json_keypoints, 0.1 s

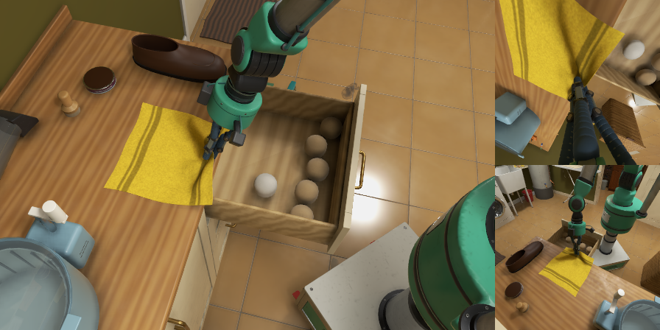R 560 411 270, 6 36 -93, 30 -89 -33, 4. Camera 105 608 1062, 42 -28 -86, -52 -85 2
{"arm": {"points": [552.8, 367.1, 381.2, 556.8, 421.4, 273.6, 564.1, 399.8, 265.7]}}

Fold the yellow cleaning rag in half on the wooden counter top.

{"arm": {"points": [568.5, 383.2, 384.9, 560.7, 424.7, 272.1, 566.1, 406.2, 266.7]}}
